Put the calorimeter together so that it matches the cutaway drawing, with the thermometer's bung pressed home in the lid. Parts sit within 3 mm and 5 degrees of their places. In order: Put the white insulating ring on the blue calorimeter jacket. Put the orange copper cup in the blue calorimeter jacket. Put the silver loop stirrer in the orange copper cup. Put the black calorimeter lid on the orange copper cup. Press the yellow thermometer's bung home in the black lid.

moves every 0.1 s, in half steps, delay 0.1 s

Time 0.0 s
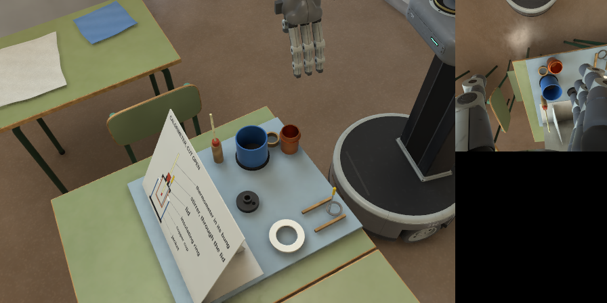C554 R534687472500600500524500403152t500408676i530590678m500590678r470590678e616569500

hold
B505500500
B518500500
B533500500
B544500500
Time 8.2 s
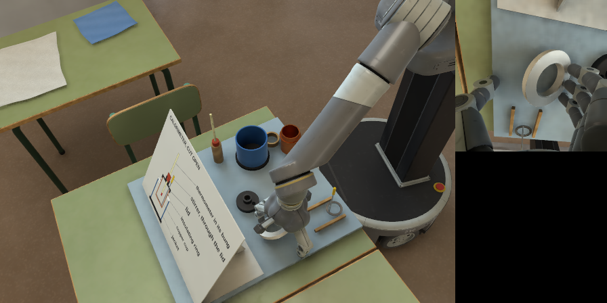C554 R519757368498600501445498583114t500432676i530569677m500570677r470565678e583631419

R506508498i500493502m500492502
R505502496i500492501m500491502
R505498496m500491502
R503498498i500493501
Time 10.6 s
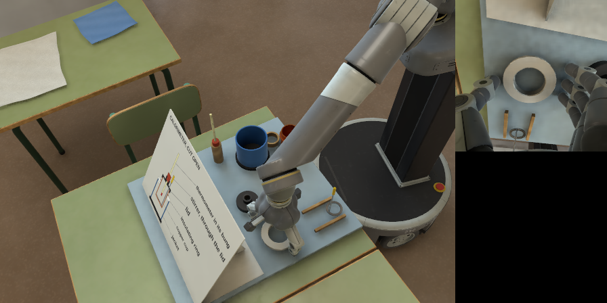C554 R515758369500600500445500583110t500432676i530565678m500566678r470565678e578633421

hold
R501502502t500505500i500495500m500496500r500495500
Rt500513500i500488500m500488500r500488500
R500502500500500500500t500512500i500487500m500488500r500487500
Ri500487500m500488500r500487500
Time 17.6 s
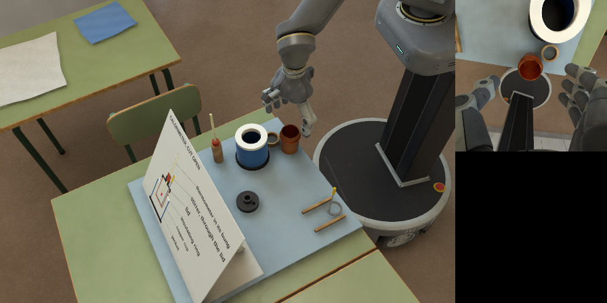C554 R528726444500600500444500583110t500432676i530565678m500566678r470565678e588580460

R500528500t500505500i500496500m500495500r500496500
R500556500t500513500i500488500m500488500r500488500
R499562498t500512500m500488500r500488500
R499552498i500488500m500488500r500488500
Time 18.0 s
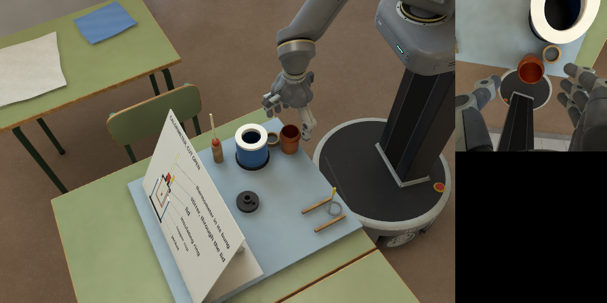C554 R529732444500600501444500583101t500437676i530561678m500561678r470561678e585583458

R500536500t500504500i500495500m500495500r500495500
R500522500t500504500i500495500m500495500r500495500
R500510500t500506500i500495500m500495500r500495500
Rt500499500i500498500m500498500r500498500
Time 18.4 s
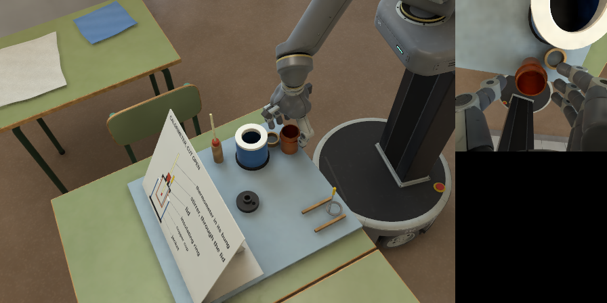C554 R528741443500600501444500583081t500445676i530550678m500550678r470550678e579588455

Rt500503500i500495500m500495500r500495500
R500500500t500501500i500499500m500499500r500499500
Rt500507500i500497500m500497500r500497500
Rt500501500i500499500m500499500r500499500
Rt500508500i500491500m500491500r500491500
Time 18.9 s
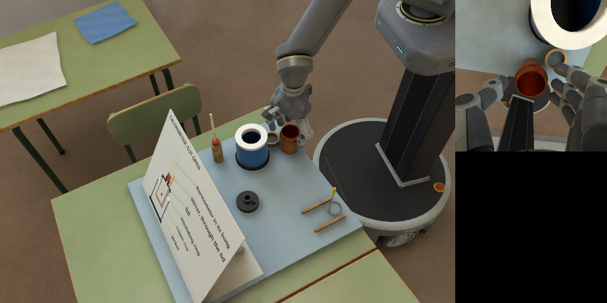C554 R528742443500600500444500583074t500449676i530546678m500546678r470546678e579588455

Rt500512500i500488500m500488500r500488500
Ri500488500m500488500r500488500
Rt500512500i500488500m500488500r500488500
Ri500487500m500501500r500488500
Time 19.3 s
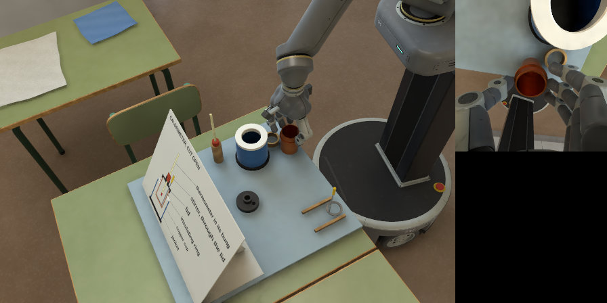C554 R528742443500600500444500583053t500459676i530534678m500535678r470534678e579588455

Rt500500499i500487500r500488500
Rt500503499i500500499m500497499r500500499
Rt500506498i500502499m500491499r500501499
Rt500511498i500501499m500490499r500500499
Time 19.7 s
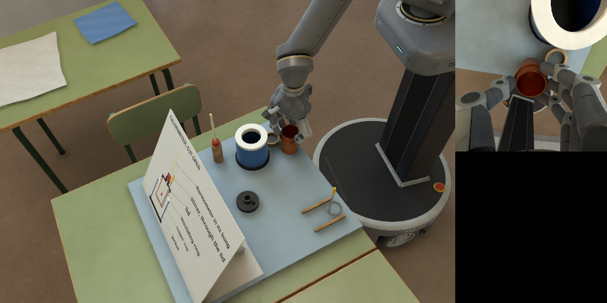C554 R528742443500600500444500583052t500461676i530525678m500537678r470525678e579588455

Rt500513497i500497499m500490498r500497499
R500492500
R501470502t500512497i500497499m500488497
R501444502m500486497r500497499
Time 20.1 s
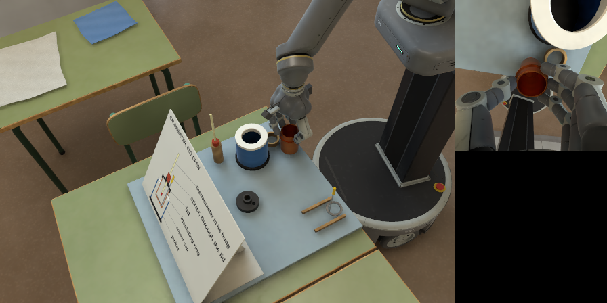C554 R528740443500600500444500583050t500464675i530523677m500538679r470524677e581587455

R499414498500496500500
R489398496500492500500
R472396493500490500500
R454406490502490499500
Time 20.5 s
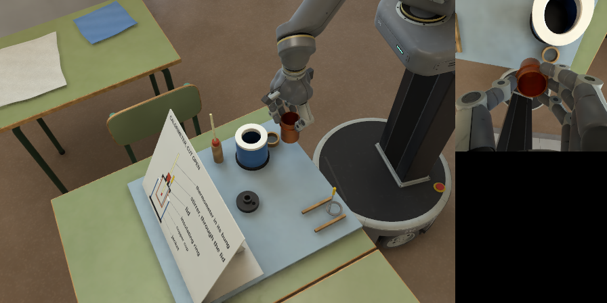C554 R527721443499600500441500581050t500464675i530523677m500538679r470524677e591577463

R429424483502490499500
R414448480502488499500
R407480480500490500500
R414506483500492500500
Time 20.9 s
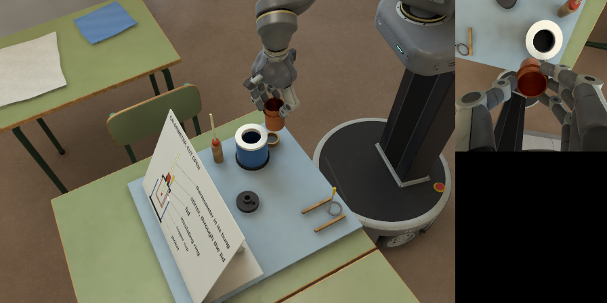C554 R511707439500600500435499576050t500464675i530523677m500538679r470524677e586580462

R439526489500492500500
R465532494
R488520497498498501500
hold
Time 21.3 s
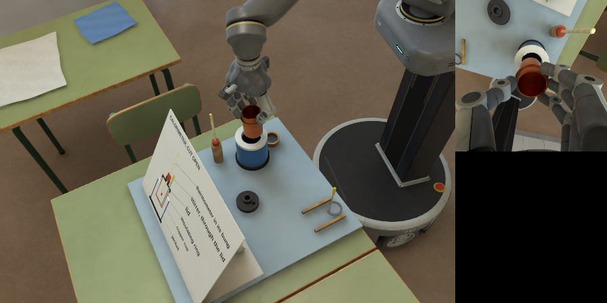C554 R500712437501600501432500573050t500464675i530523677m500538679r470524677e578587459

hold
R500498500500500503500
hold
hold
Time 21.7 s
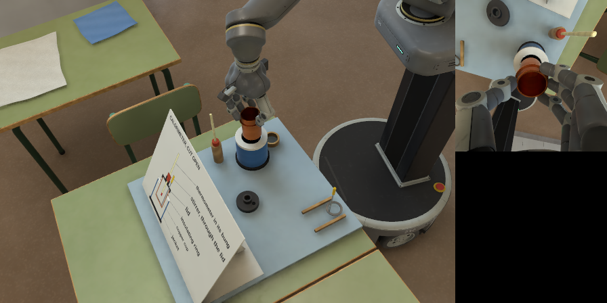C554 R499712437499600500431499573050t500464675i530523677m500538679r470524677e578586459

R502504496502500503500
R502510493505498504500
R501516494
R499522498501500502500
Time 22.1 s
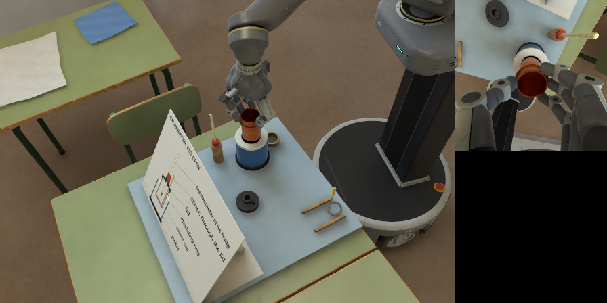C554 R500714436498600503431497572050t500464675i530523677m500538679r470524677e578587457

R500538500
R502552499
R500556497
R498554501
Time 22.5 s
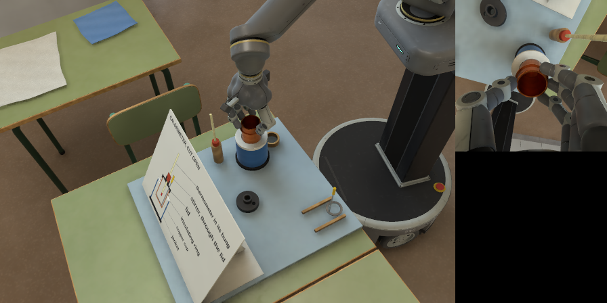C554 R499723435497600503431496572050t500464675i530523677m500538679r470524677e574592454

R498540501
R500524500
hold
Rm500488498r500498500
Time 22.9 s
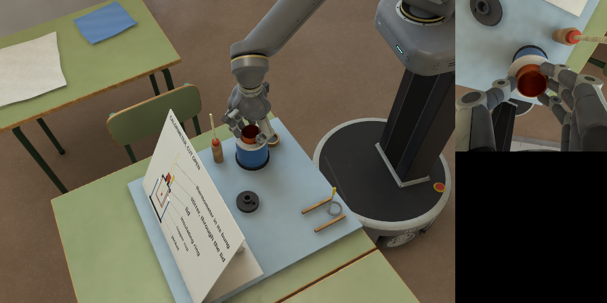C554 R499731435497600503431496572045t500467675i530522676m500535678r470523676e572595452

R500500500t500510498i500498500m500490498
hold
Rt500510498i500499500m500489498
Rt500502502i500506502m500497501r500506502
Rt500479507i500542507m500512503r500539507
Rt500455505i500578496m500537503r500574497
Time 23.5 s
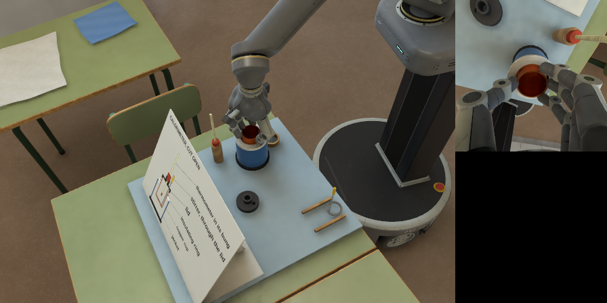C554 R499731435497600503431496572049t500465676i530523677m500538679r470524677e572595453

Rt500446499i500587479m500544500r500580484
Rt500458495i500561474m500535497r500555480
R500500500t500477494m500521495
Rt500492497i500512491r500516489
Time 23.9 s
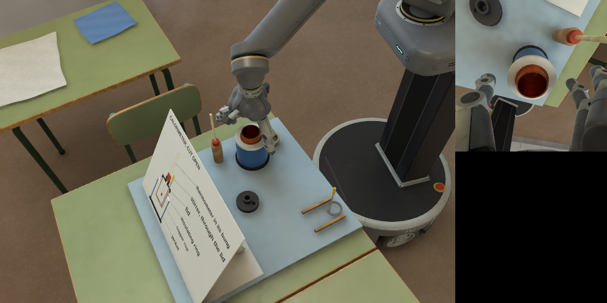C554 R499731435497600503431496572146t500413679i530617663m500583681r470611667e572595452

Rt500496498r500511491
R500494500t500502498m500497499
R502468499t500510499m500489500
R506442495m500489500
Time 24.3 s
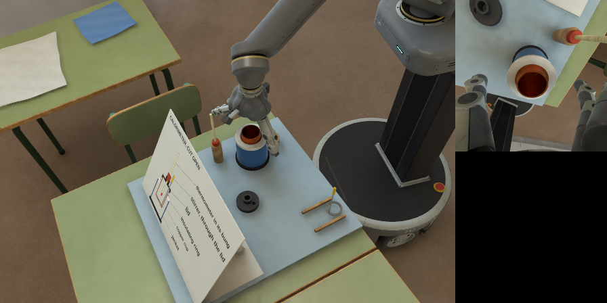C554 R499730435497600503431496572152t500411677i530625657m500586678r470624658e573594453

R526434475t500510499m500489499
R548440454503500500500t500508499m500489499
R564454439504500502500t500507500m500489500
R574468431t500506500m500487500
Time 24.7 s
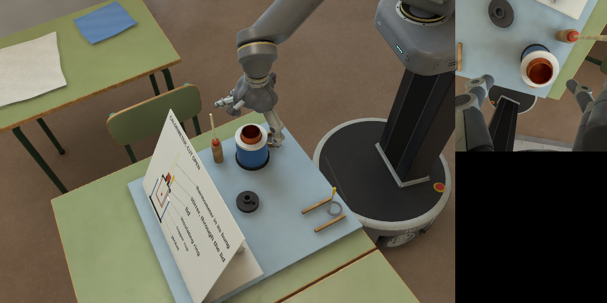C554 R506716428496600503431495572124t500424676i530625657m500571678r470624657e584586453

R575480427503500500500t500507500m500487501
R575486427503500500500t500507499m500488500
R577488426503500500500t500508499m500488500
R578492428503500500500t500508500m500488500
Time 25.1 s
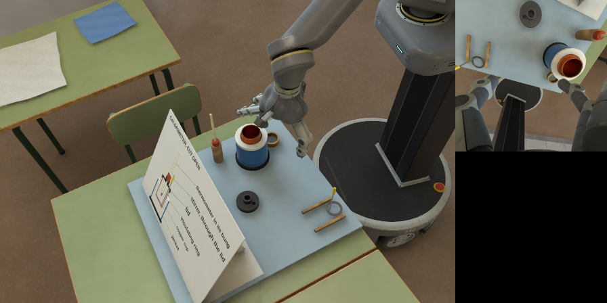C554 R523712413495600505431493572101t500431676i530625657m500556678r470624657e596583449

R580496427t500509500m500488500e552502473
R580500427501498502500t500510500m500488500e551506471
R578504428t500510500m500488500e542508473
R571506431501500502500t500510500m500488500e535512473
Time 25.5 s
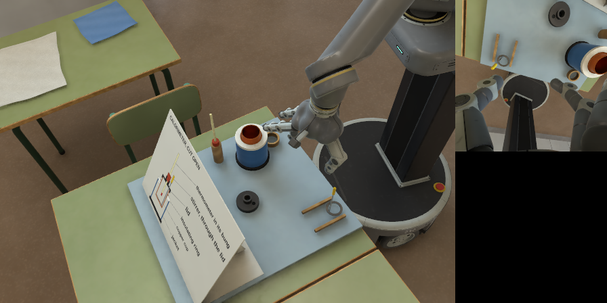C554 R541711397494600506431491572077t500441676i530625657m500541678r470624657e607584443

R554514446t500510500m500488500
R537522462501500502500t500511500m500488500
R517516482t500512500m500495500
Rt500512500m500494500
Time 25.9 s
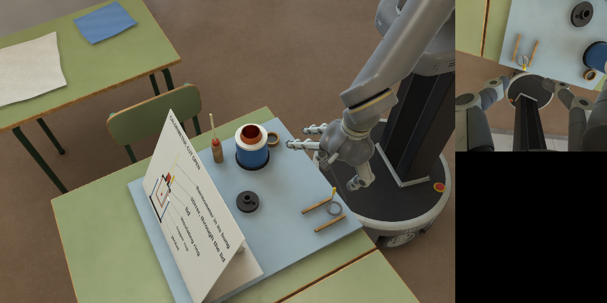C554 R552715386492599508432489572051t500453676i530625657m500527678r470624657e612587438

R500500503499500498500t500512500
Rt500512500
R500500500t500512500
Rt500501499m500497499
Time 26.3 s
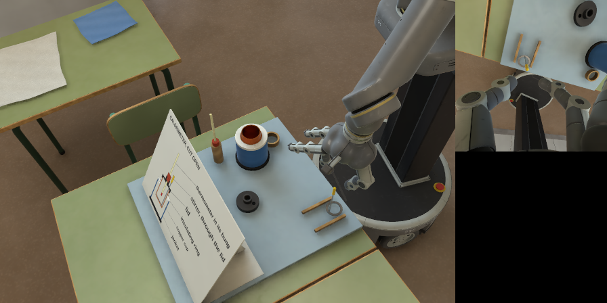C554 R552715386493599508432490572035t500465676i530625657m500523678r470624657e611587439

R500502500t500503499i500498501m500493498r500498502
R499526498t500504500i500500499m500500499r500501500
R498550497500498500500t500504500i500501499m500502500
R498560497t500504500m500504501
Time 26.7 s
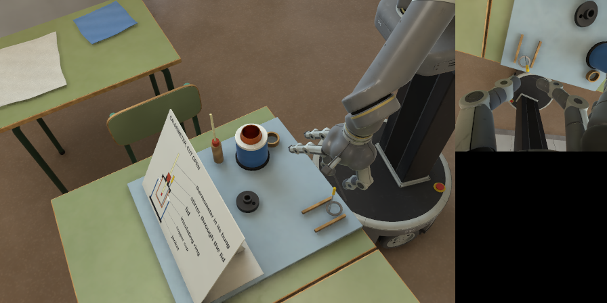C554 R552719386493599508431490572026t500471676i530623658m500520677r470625657e610590436

R500556497t500501500m500498500
R502540499t500505499i500495505m500491498r500498502
R499524498t500502500i500499500m500501500r500501499
R500510500t500504499i500499501m500498499r500500499
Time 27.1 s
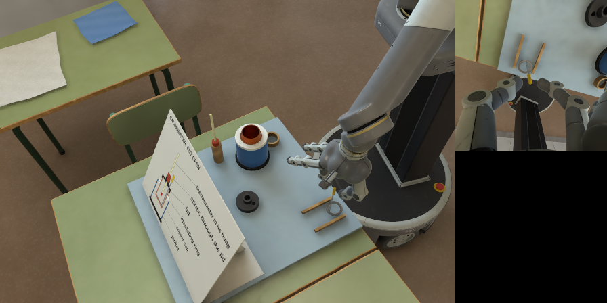C554 R552730385493599508431490572019t500474675i530623658m500517677r470623658e608595432

Rt500500501i500502498m500505502r500501498
R500500500r500503497
Ri500501499r500503497
Rt500504500m500496500r500504496
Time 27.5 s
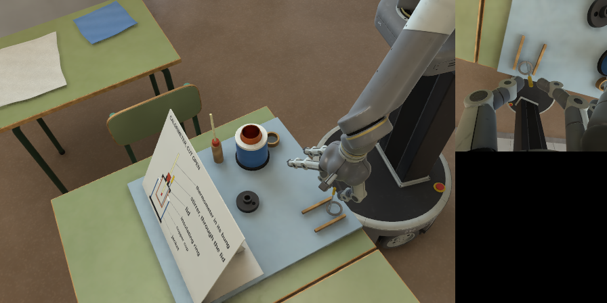C554 R552731385493599508431490572023t500475676i530624657m500521678r470621661e608595431

R497500500t500505500m500494500
Rt500505500r500505496
R497500500t500505500m500495500
Rt500505500m500494500
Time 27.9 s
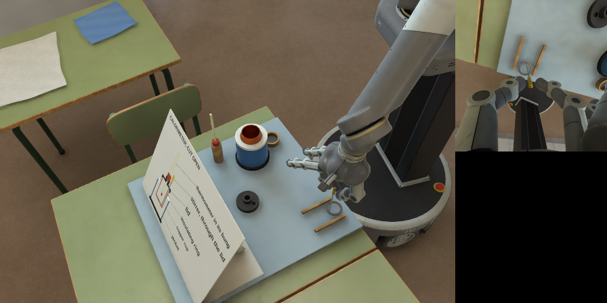C554 R551731385493599508431490572013t500480676i530625657m500516678r470621661e608595431

Rt500505500m500494500
Rt500505500m500494500
Rt500501500m500499500
Rt500504498i500498502m500493496r500501499
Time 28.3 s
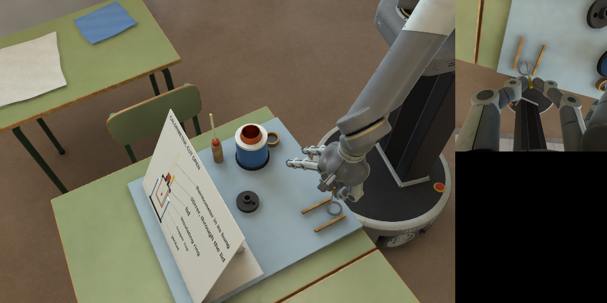C554 R551731385493599507431490572005t500484676i530625657m500512679r470623659e608595431

Rt500508496i500493506m500486493r500497503
Rt500511495m500482491r500493506
Ri500492506m500483492r500490508
Rt500511496i500492506r500491507
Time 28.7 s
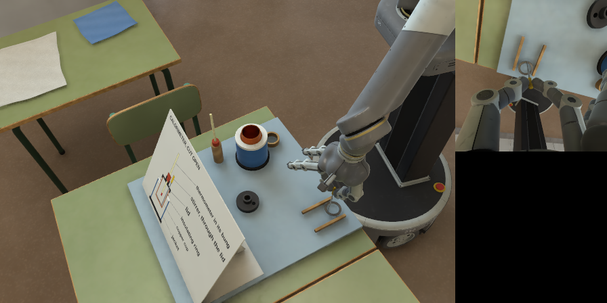C554 R551731385493599507431490572002t500485675i530618663m500510678r470617664e608595431

R500496500i500492506r500493505
R498478501500496500500i500492505r500495503
R496460505500490500500i500492505r500496503
R493452510502478499500i500492505r500495503
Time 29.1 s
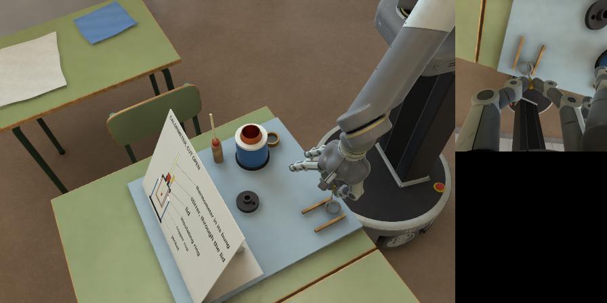C554 R550726385492599507428490569002t500485676i530607670m500510678r470609669e608592434

R487452515502468499500i500492505r500495503
R480456523502462499500i500492504r500499500
R476458528502460499500
R472460529500462500500
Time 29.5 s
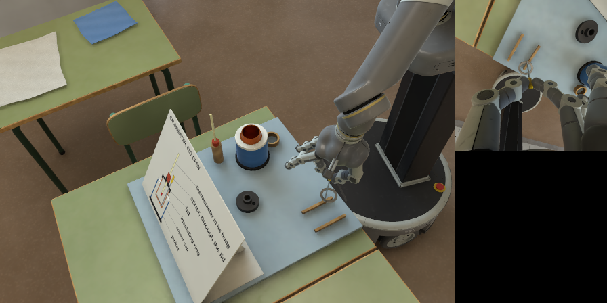C554 R547717389491599506414489550002t500485676i530599675m500510678r470601675e607587440

R469464529500462500500i500497501
R469466531502462499500
R467468533502462499500
R467472533502462499500
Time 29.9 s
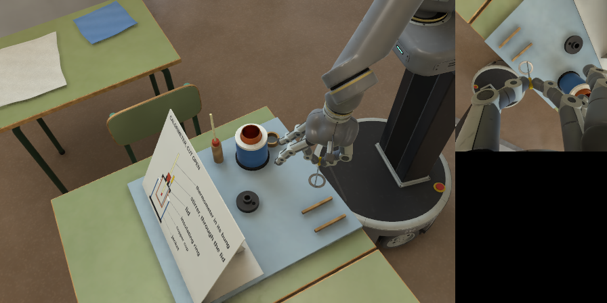C554 R539709396490599503402490519002t500485676i530595676m500510678r470601674e602580450

R467472533502462499500
R468472534502464499500
R467474535500462500500
R465474534500462500500
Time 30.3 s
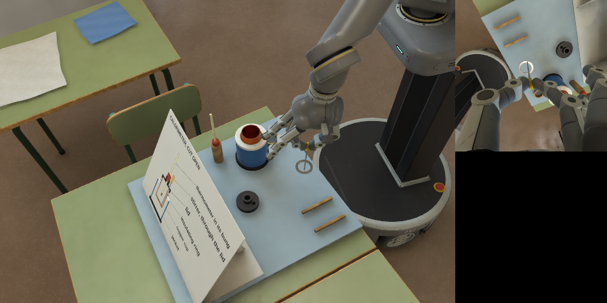C554 R532703403490599501401490489002t500485676i530595676m500510678r470601674e599577458

R467474535502462499500
R465476537502462499500
R465478537500462500500
R465478537500462500500
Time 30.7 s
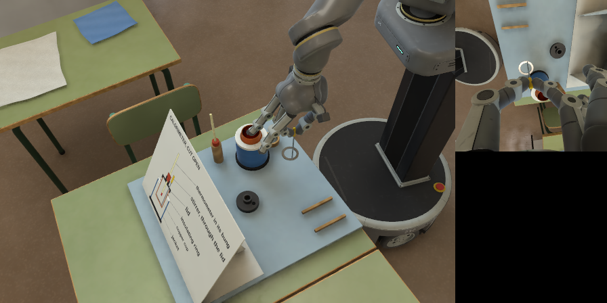C554 R526698410490600498407491464002t500485676i530595676m500510678r470601674e596575464

R465478537500462500500
R463480538500462500500
R463484538501462502500
R463486538501462502500
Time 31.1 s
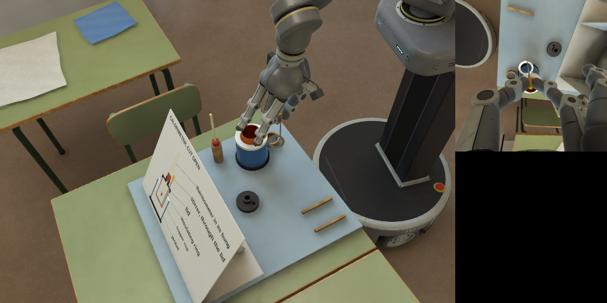C554 R517693419491599495424490436002t500485676i530595676m500510678r470601674e592573471

R465486537500462500500
R462492539502464499500
R460500540500462500500
R462510539500462500500
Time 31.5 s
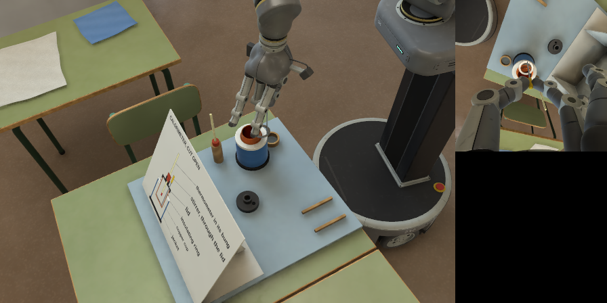C554 R509692427493600493446490416002t500485676i530595676m500510678r470601674e588574476

R467518535501464502500
R479524521501470502500
R490524507500478500500
R498514501
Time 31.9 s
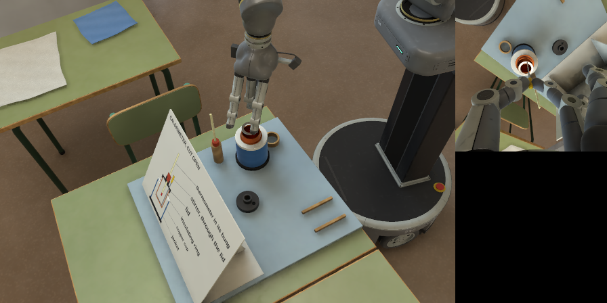C554 R504696432494600492467491406002t500485676i530595676m500510678r470601674e582576477

R500504503
hold
hold
R500504500500498500500
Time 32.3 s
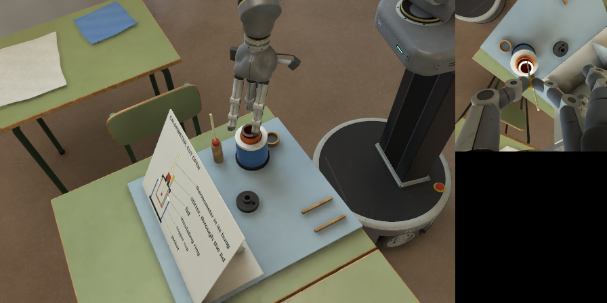C554 R504697433494600492468491406002t500485676i530595676m500510678r470601674e582576477

R501510502
R502516503
R503518500501500502500
R500512500
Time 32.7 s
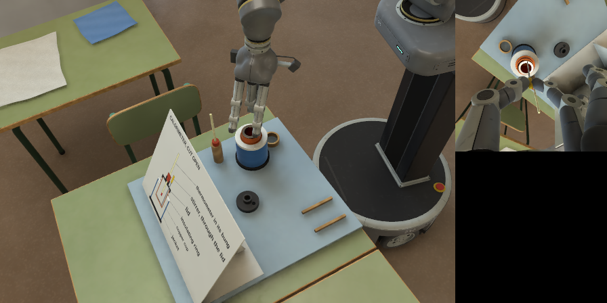C554 R504700433494600492469491406002t500485676i530595676m500510678r470601674e581577477

R500504500
hold
hold
R503520500
R503542500
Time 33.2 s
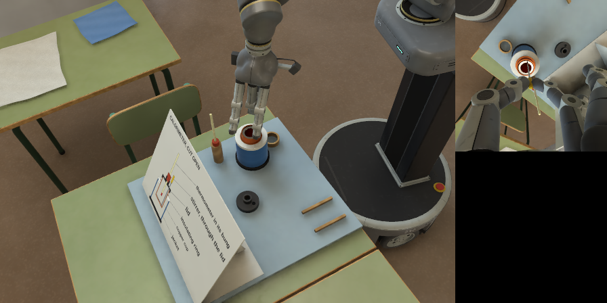C554 R504701433494600493469491406002t500485676i530595676m500510678r470601674e581577477

R501552502
R500552500
R501550502500500500500
R501546502t500511495m500484493
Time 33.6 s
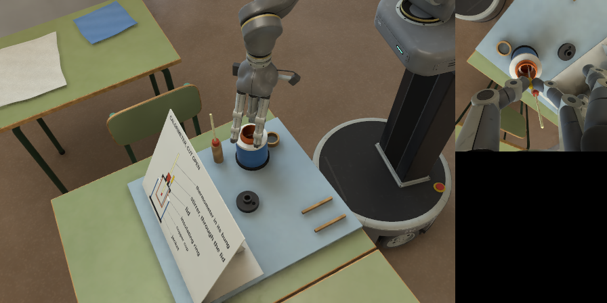C554 R504711433494600493468491406002t500485676i530595676m500510678r470601674e576580474

R501536502
R500520500
R500508500
hold
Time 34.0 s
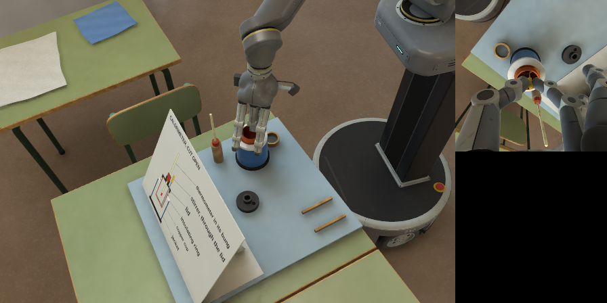C554 R504719433494600493469491405002t500485675i530595676m500510678r470601674e573583473

hold
Rt500508497m500488495r500505497
Rt500503499m500496499r500502499
Rt500499500m500501500r500500501
R500502500t500498500m500502500
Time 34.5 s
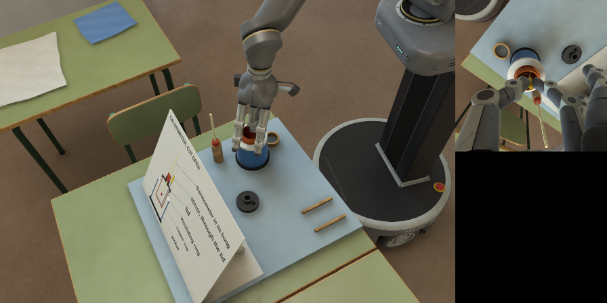C554 R504719433494600493469491405003t500485676i530595676m500511678r470603674e573583473

Rt500497500m500503500
Rt500496500m500504500r500498502
Rt500492500i500514493m500508500r500511493
Rt500494500i500520489r500517488
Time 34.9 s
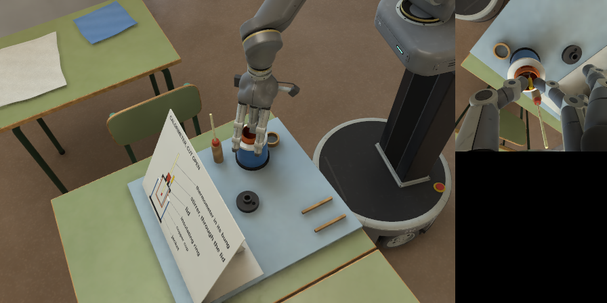C554 R504720433494600493469491405009t500482676i530595676m500514678r470601674e573584473

Rt500499500i500522486m500502500r500513491
R500496500t500493500i500515489m500508500r500516487
R500494500t500491500i500510492m500510500r500512490
R500474500i500506495m500509500
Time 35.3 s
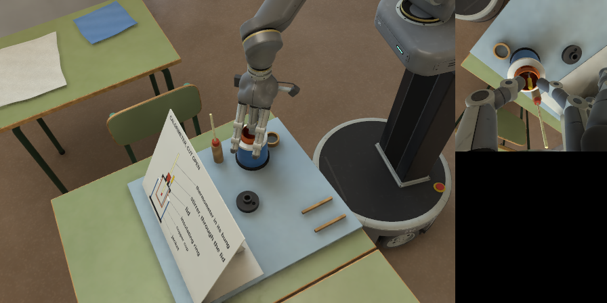C554 R504719433494600493469491405024t500475676i530619661m500523678r470616664e573583473

R497450500i500504497r500507494
R496442485502500499500r500503497e523486497
R493452465503498498500r500505496e512498483
R487486440505498496500r500505496e489518466
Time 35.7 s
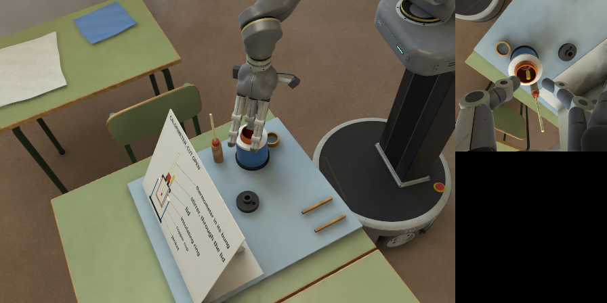C554 R504709431494600493469492405038t500468676i530625657m500529678r470620661e577581473

R481524422r500505496e468542449
R477550417503498498500e460558440
R479560420503498498500
R482564423503498498500r500501499
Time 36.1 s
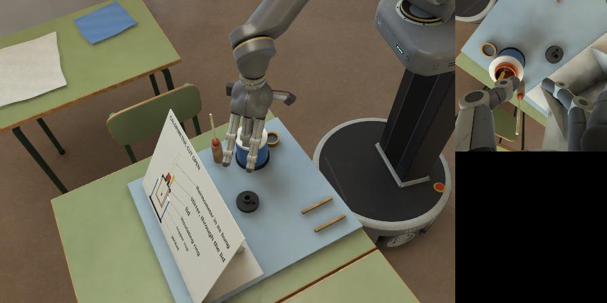C554 R500715414497600496470496405038t500468676i530625657m500530678r470624658e569592460

R483570428503498498500
R483576435502498499500
R485578444502498499500
R487570460502498499500
